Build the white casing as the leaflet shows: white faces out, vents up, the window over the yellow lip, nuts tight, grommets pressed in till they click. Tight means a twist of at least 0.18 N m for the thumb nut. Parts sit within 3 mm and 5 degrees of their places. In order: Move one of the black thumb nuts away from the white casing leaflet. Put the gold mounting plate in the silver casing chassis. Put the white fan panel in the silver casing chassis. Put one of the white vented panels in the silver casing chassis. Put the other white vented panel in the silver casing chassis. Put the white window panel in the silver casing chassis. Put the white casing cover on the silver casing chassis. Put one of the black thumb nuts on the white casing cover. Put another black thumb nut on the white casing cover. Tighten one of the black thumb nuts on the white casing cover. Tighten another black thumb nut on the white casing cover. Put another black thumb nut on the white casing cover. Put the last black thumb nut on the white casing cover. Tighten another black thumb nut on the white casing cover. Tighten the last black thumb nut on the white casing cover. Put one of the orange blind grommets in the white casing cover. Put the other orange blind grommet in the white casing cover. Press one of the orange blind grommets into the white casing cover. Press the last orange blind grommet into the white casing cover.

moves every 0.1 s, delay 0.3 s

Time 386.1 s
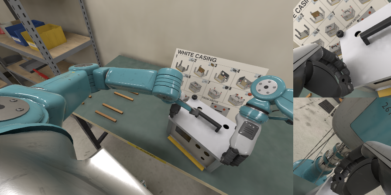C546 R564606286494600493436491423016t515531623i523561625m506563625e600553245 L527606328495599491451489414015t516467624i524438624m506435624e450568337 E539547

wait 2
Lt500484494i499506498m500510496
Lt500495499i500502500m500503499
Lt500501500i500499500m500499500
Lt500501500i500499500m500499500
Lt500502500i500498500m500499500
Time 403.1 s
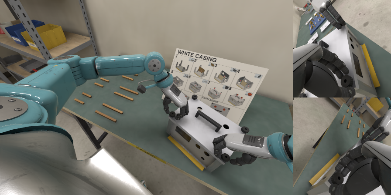C546 R564608287501600500418501557027t515525624i524568625m506568625e617561211 L527608329499600501409499541028t515475624i523432626m507432626e437562338 E539547

R500500500500445499500 L500500500500444500500
R500500500500443499500t500505500i500496500m500495500e475488546 L500500501500442500500t500496501i500506500m500506500
R501500500500443499500 L501499501501442499500
R501500499499455499500t500505500i500496500m500495500 L500500500501455500500t500495500i500506500
R500500499499477499500t500504499i499499500m500499499 L500500500501477500500t500496499i500502499m500501499
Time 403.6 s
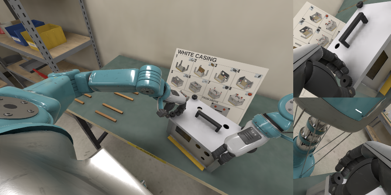C546 R563607287499600501407500464027t515526624i524568625m506568625e609561230 L527608329500600499414499449028t515475624i523432626m507432626e434572333 E539547

R500501500500506498500t501514495i499495498m500495497 L500500500500506501500t501488496i500504498m499505497
R500501500500534498500t502524491i498491496m500491495e517504478 L500501499500534501500t503481494i499507497m499508496
R500500499500551499500t503526490i498489496m500489495 L500500499500551501500t503479493i499509497m499509496
R500500499500557500500t504529488i498487496m499488495e528505457 L500500500500557500500t502475491i498510497m500510496
R499500500500556501500t505531486i498486495m499487494 L500499500500557500500t502474490i498511496m500511495
